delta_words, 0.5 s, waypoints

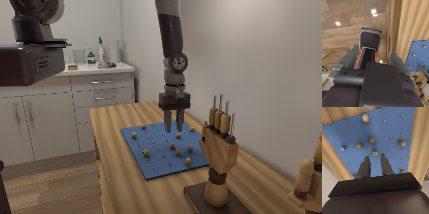R 44 298 679, -1 100 -1, -95 -1 -32, 31. L -470 119 868, 0 100 0, 100 0 8, 94. Base. Camera 394, 0 31 95, 100 0 0

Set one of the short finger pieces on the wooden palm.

R left 4 down 30 away 12 tipaway 0 open 1 B500500500
